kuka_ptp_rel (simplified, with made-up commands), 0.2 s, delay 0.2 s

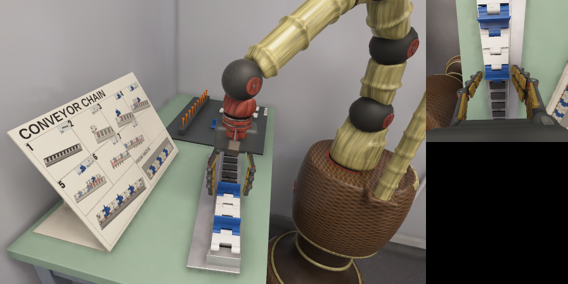R joints -49 9 27 90 0 54 125, 403 424 66, 0 0 -100, 97 23 0, 76. Torso joints 107. Camera 310 915 485, 24 -83 -51, -95 -32 6

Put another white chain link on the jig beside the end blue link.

PTP_REL {A1 0.82, A2 -1.82, A3 -0.78, A4 0.60, A5 0.01, A6 2.01, A7 -0.82}
